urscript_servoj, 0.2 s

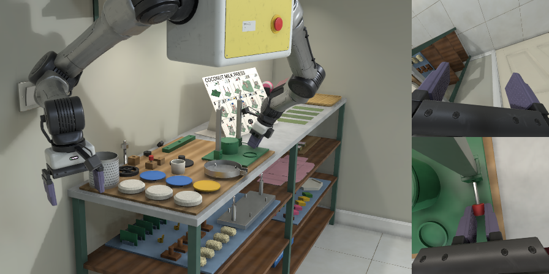R joints -1 42 1 53 72 -47 -56, 379 -619 41, 41 11 -91, 26 -97 0, 17. L joints 59 7 133 135 133 91 8, 56 447 228, -1 -9 -100, 30 95 -9, 94. Torso joints 630. Base. Camera -874 1055 668, 65 -71 -28, -74 -67 2
servoj([-0.0092, 0.7369, 0.0138, 0.9238, 1.2506, -0.8136, -0.9760]) # right
rq_move(210) # right
servoj([1.0234, 0.1292, 2.3189, 2.3503, 2.3154, 1.5819, 0.1359]) # left
rq_move(0) # left
set_torso([0.630])
set_base([0.000, 0.000, 0.0000])

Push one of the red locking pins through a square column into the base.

servoj([0.0103, 0.7331, 0.0052, 0.9147, 1.2417, -0.8154, -0.9704]) # right
rq_move(229) # right
servoj([1.0249, 0.1289, 2.3175, 2.3502, 2.3145, 1.5815, 0.1370]) # left
set_base([0.000, 0.000, -0.0002])
